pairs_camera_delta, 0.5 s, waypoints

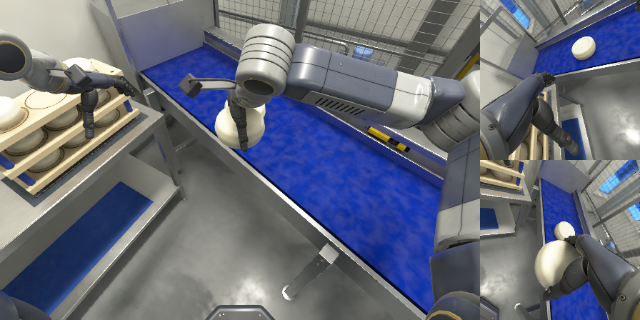R -2 -74 526, 1 65 76, -19 -75 64, 96, tips 16 -13 122, 22 112 121, 4 108 125, -12 103 123, -28 102 104. L -303 -107 552, 0 62 79, -29 75 -59, 96, tips 16 30 112, 21 -123 112, 4 -124 113, -12 -125 110, -29 -120 90. Base. Head 0 52. Camera 704, 0 -62 -79

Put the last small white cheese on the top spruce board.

R: position x=+0 y=+0 z=-2 rotation rx=+0.2 ry=+0.2 rz=+0.1 grip=-2 thumb thumb_x=-4 thumb_y=+18 thumb_z=+2 index index_x=-2 index_y=-30 index_z=+7 middle middle_x=+1 middle_y=-14 middle_z=+1 ring ring_x=+1 ring_y=-8 ring_z=+1 little little_x=+0 little_y=+0 little_z=+0 | L: position x=+0 y=+0 z=-1 rotation rx=+0.3 ry=-0.2 rz=-0.1 index index_x=+0 index_y=+0 index_z=+0 middle middle_x=+0 middle_y=+0 middle_z=+0 ring ring_x=+0 ring_y=+0 ring_z=+0 little little_x=+0 little_y=+0 little_z=+0 | base forward=+21 left=+115 turn_left=+9.9 | head pan=+0.2 tilt=+0.0
